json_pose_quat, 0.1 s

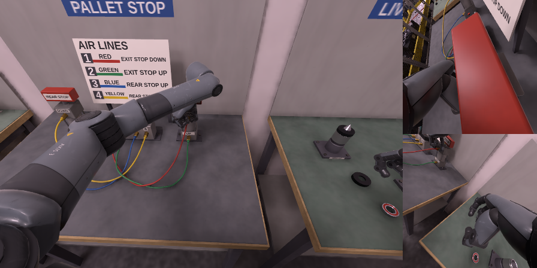R 432 -346 270, 0 1 -100, 90 44 1, 15, tips 17 24 108, 26 68 109, 6 44 75, -13 40 67. L 664 209 137, 14 -25 -96, 47 -84 28, 11, tips 17 -28 108, 26 -67 109, 6 -44 71, -13 -42 62. Base. Head 14 44. Camera 130 20 620, 70 17 -69, 24 -97 0
{"right": {"position": [0.432, -0.346, 0.270], "rotation": [0.000, -0.529, -0.849, -0.004], "gripper": 0.015, "thumb": [0.017, 0.024, 0.108], "index": [0.026, 0.068, 0.109], "middle": [0.006, 0.044, 0.075], "ring": [-0.013, 0.040, 0.067]}, "left": {"position": [0.664, 0.209, 0.137], "rotation": [0.138, 0.958, 0.250, 0.035], "gripper": 0.011, "thumb": [0.017, -0.028, 0.108], "index": [0.026, -0.067, 0.109], "middle": [0.006, -0.044, 0.071], "ring": [-0.013, -0.042, 0.062]}, "base": [0.000, 0.000, 0.000], "head": [0.243, 0.767]}

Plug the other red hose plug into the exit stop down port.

{"left": {"position": [0.661, 0.210, 0.137], "rotation": [0.138, 0.957, 0.252, 0.035], "thumb": [0.017, -0.027, 0.108], "index": [0.026, -0.066, 0.109], "middle": [0.006, -0.044, 0.074], "ring": [-0.013, -0.041, 0.066]}, "head": [0.240, 0.767]}
